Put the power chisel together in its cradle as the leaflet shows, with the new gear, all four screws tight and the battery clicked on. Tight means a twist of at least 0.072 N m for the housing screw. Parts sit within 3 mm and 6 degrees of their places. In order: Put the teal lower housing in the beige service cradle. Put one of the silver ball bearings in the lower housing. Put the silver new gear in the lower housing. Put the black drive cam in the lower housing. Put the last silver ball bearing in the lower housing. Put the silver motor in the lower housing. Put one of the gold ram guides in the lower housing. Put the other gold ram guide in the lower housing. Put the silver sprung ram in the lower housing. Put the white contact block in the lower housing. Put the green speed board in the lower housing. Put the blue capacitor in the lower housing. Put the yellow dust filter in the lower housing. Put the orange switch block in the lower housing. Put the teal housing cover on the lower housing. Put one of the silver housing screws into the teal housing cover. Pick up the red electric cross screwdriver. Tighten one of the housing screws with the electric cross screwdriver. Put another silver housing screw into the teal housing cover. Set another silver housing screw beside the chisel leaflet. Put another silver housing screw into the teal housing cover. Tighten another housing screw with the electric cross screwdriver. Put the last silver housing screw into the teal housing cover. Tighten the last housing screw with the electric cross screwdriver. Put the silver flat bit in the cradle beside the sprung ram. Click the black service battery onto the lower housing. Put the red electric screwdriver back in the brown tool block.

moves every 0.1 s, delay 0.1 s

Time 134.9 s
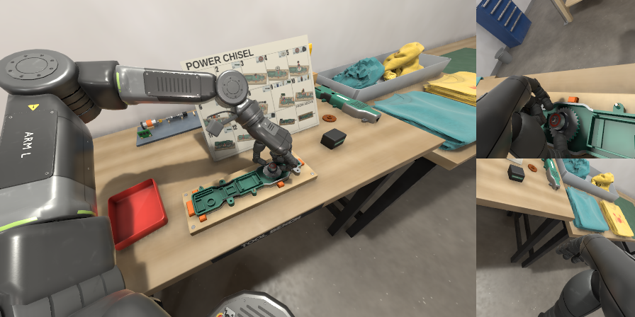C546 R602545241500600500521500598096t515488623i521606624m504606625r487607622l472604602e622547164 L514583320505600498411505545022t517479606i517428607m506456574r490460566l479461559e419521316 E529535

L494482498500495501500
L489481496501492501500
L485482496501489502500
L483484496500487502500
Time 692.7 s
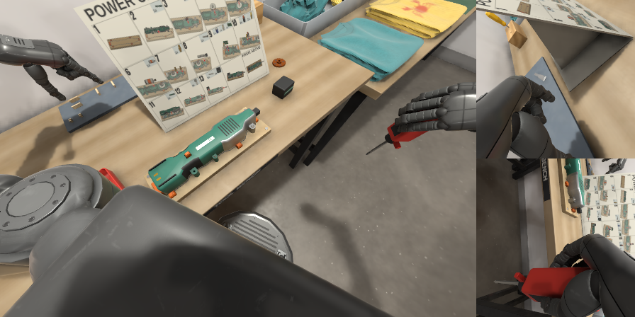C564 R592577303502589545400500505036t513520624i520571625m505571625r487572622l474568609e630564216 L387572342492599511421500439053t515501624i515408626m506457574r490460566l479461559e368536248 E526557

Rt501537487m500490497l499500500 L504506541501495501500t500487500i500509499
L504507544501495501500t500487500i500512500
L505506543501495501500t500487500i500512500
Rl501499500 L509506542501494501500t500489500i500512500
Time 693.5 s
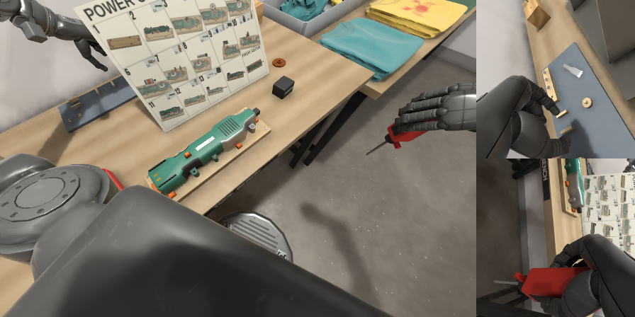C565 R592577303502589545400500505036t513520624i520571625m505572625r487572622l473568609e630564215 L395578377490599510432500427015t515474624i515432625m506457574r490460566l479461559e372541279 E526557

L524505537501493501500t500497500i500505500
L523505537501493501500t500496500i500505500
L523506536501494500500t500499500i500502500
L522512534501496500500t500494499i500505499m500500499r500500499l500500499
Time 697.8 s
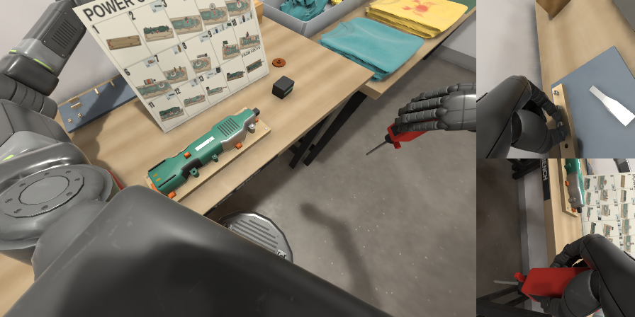C565 R592577303502589545400499505036t513520624i520571625m505572625r487572622l473568609e630564215 L409592401488599510440501420000t515463624i516441626m507457575r490460566l479461560e385553304 E526557

L499501498t500499500i501503499
Rt502537487l501499500 L499502498t500498499i501505498m500500498r500500498l500500499
L499503498m500500497l500500498
Lt501495499i501506499r500500497
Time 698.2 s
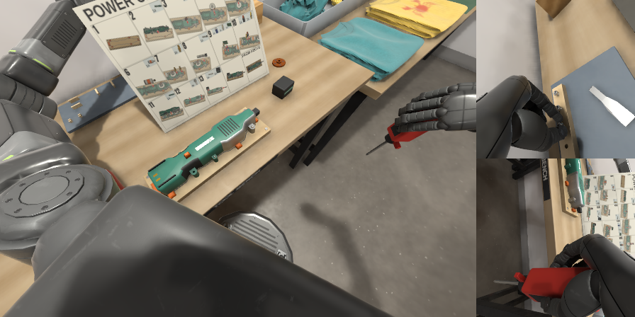C565 R592577303502589545400499505036t513520624i520571625m505572625r487572622l474568609e630564215 L409592401489599510440501420000t515463625i516443626m507457574r490460565l479461559e385553304 E526557

L499503498m500500498l500499498
hold
hold
hold
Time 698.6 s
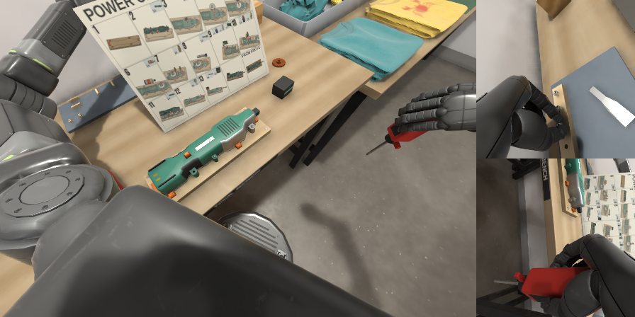C565 R592577303502589545400499505036t513520624i520571625m505572625r487572622l474568609e630564216 L409592401489599510440501420000t515462625i516444626m507457571r490460563l479460557e385553304 E526557

L499501499
L499500499
L500498499
L500497499
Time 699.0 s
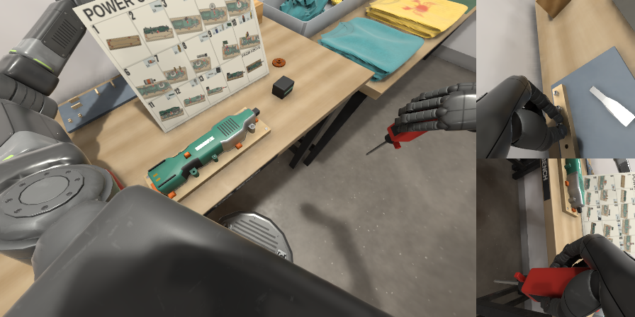C565 R592577303502589545400499505036t513520624i520571625m505572625r487572622l474568609e630564215 L409591401488599509440500420000t515462625i516444626m507457571r490460563l479460557e385553304 E526557

L500495499
L500495499
L500496498
Li500503499m500500499r500499499
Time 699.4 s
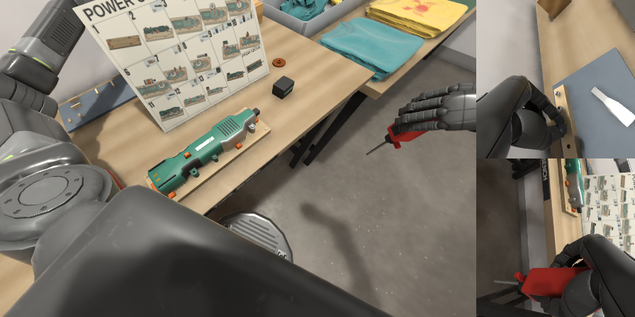C565 R592577303502589545400499505036t513520624i520571625m505572625r487572622l474568609e630564215 L409590401488599509440500420000t516460624i517447626m507457571r490460563l479460557e386553304 E526557

Lt500498499
hold
hold
L500495499t500499500i500501500
L500492499501499500500t500504500i500495500m500500501r500501501l500501501
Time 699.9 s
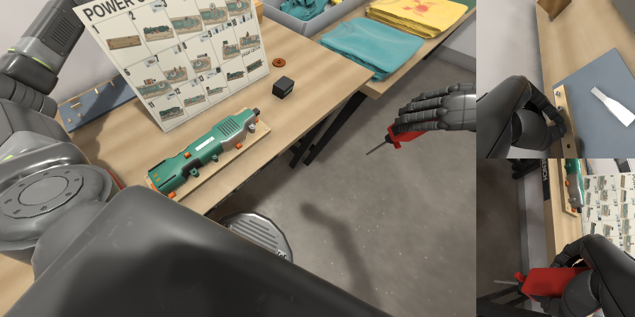C565 R592577303502589545400500505036t513520624i520571625m505572625r487572622l474568609e630564215 L409590401488599509440500420000t515460624i516447626m507457570r490459562l479460557e386553304 E526557

L503493501503495501500t500512500i499487500m500500503r500501503l500500501
L504496503504490502500t500515500i499484500m499500504l500500502
L506499505505488503500m500500502
L507499506506487503500i499494500m500500501r500500501l500501502
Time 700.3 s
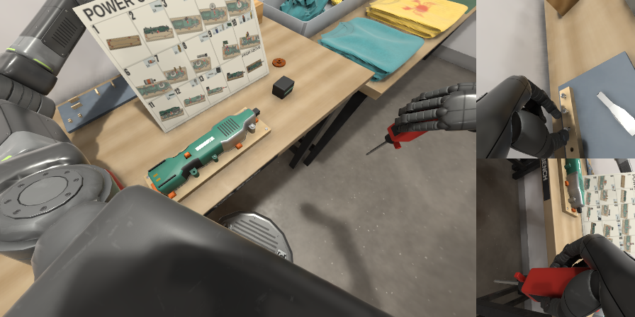C565 R592577303502589545400500505036t513520624i520571625m505572625r487572622l474568609e630564215 L411589403484598513451504413015t515474624i516432626m506457574r490460565l478460559e385552303 E526557

L507499506506487503500
L506498505505488503500
L505498504504491502500
L503498503503493501500
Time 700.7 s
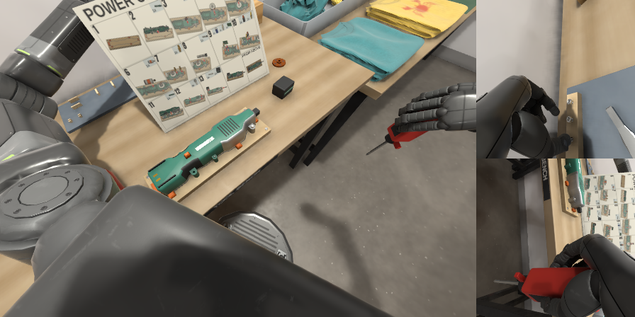C565 R592577303502589545400500505036t513520624i520571625m505572625r487572622l474568609e630564215 L413589406478596516464508407017t515476624i515431625m507457574r490460566l478461560e386553304 E526557

hold
L501498500501499500500
hold
hold
hold
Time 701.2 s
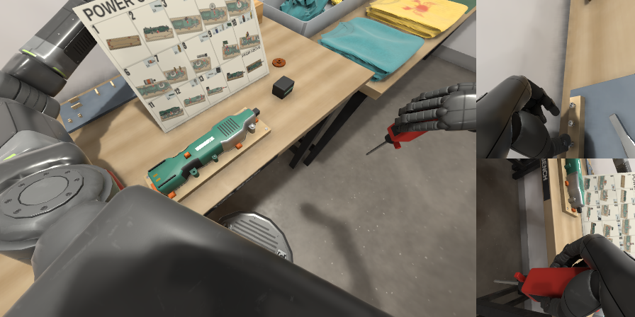C565 R592577303502589545400500505036t513520624i520571625m505572625r487572622l474568609e630564215 L413589406478596517467509406017t515476624i515431626m507457574r490460566l478461560e386553304 E526557

Lt500504501i500495501
Lt499515502i499483502
Lt500527501i500471500
Lt500528499i500471497
Lt500522497
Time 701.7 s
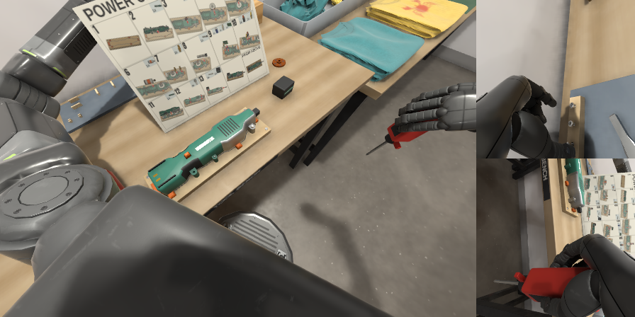C565 R592577303502589545400500505036t513520624i520571625m505572625r487572622l474568609e630564215 L413589406478596517467509406056t515500626i515402626m506457574r490460566l478461560e386553304 E526557

Lt500512497i501492498
hold
hold
hold
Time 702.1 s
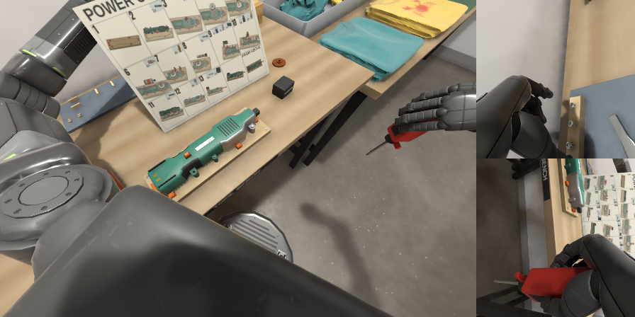C565 R592577303502589545400500505036t513520624i520571625m505572625r487572622l474568609e630564215 L413589406478596517467509406071t515512623i516396624m506457574r490460566l478461560e386553304 E526557

Lt500492501i499504501
Lt500486501i499509501
Lt500485500i500512501
Lt500488494
Lt500488487i500504498
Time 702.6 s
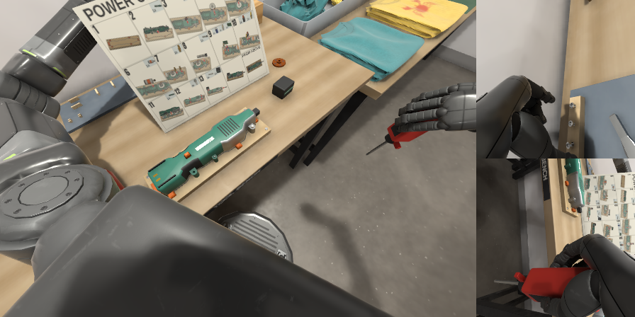C565 R592577303502589545400500505036t513520624i520571625m505572625r487572622l474568609e630564215 L413589406478596517467509406050t515497624i515409627m506457574r490460566l478461560e386553304 E526557

Lt501489484i500506490
Lt501490488i500510484
Lt501488494i501510484
Lt501490498i501509491
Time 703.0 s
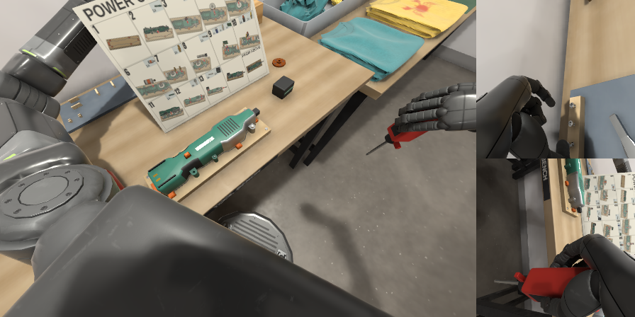C565 R592577303502589545400500505036t513520624i520571625m505572625r487572622l474568609e630564215 L413589406478596517467509406027t516481607i516421611m506457574r490460566l478461560e386553304 E526557

Lt501489500i501510497
Lt501493500i501510499
Li501511500
Li501505500
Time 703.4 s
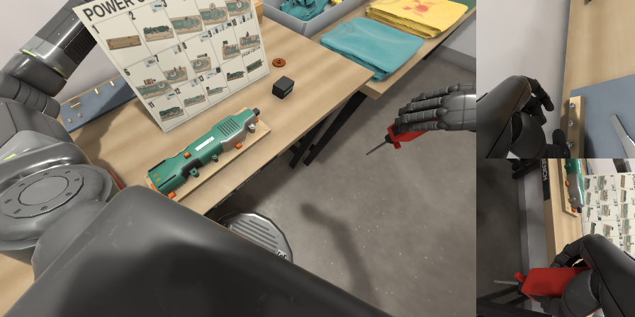C565 R592577303502589545400500505036t513520624i520571625m505572625r487572622l474568609e630564215 L413589406478596517467509406012t517471607i517432608m506457574r490460566l478461560e386553304 E526557

Rt503537487m499489496l500499500 Lt500499500
Lt499503499i500503499l501500499
Lt500502500i500502500
Lt500501500i500501500
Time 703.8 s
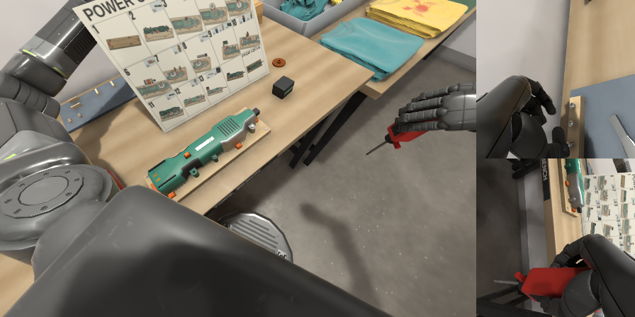C565 R592577303502589545400499505036t514520624i519571625m504571625r487572622l473567609e630564215 L413589406478596517467509406009t517471606i518437608m506457574r490460566l479461560e386553304 E526557

Lt500497499i500502499m500500499
Lt500497500i500501500m500499500
Lt500499499i500502499
Lt500500501i500500501m500500501l500500501
Lt500499500i500501500
Lt500500501i500499500
Rt501537487l501499500 Lt500499500
L500499498
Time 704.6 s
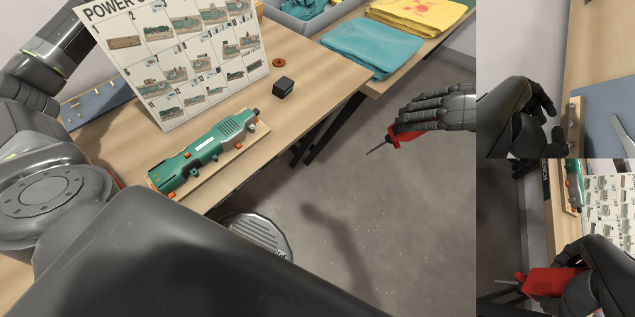C565 R592577303502589545400500505036t514520624i519571625m504571625r487572622l473567609e630564215 L413589406478596517467509406006t517469607i518438608m507457574r490460566l479461560e386553304 E526557

L500500498
L500502499
L500503499
L500504499
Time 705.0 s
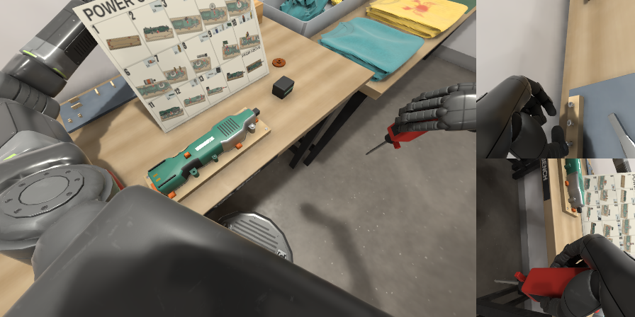C565 R592577303502589545400499505036t514520624i519571625m504571625r487572622l473567610e630564215 L413590406478596517467509406006t517468606i518438608m507457574r490460566l479461560e386554304 E526557

L500504499
L500505499
L500505499
L500504499
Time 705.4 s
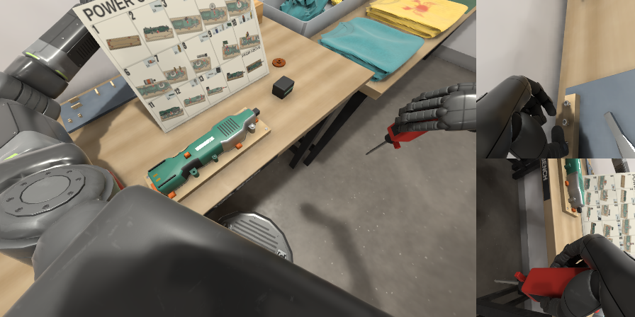C565 R592577303502589545400499505036t514520624i519571625m504571625r487572622l473567610e630564215 L413593406478596517467509406006t517468606i518438608m507457574r490460566l479461560e386554304 E526557

L500502498
L500501498
hold
hold
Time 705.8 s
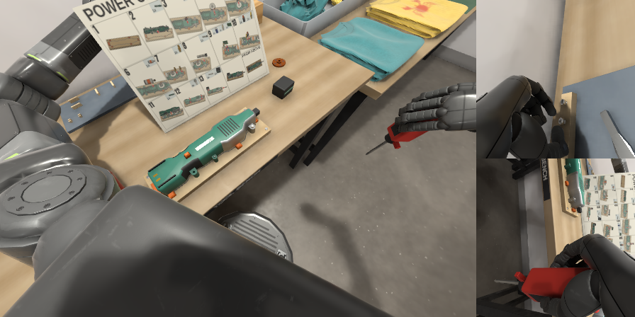C565 R592577303502589545400499505036t514520624i519571625m504571625r487572622l473567610e630564215 L413594406478596517467509406006t517468606i518438608m507457574r490460566l479461560e386554304 E526557

L500500499
Rt500537487 L500501499
L500502500
L501502500
L501502499
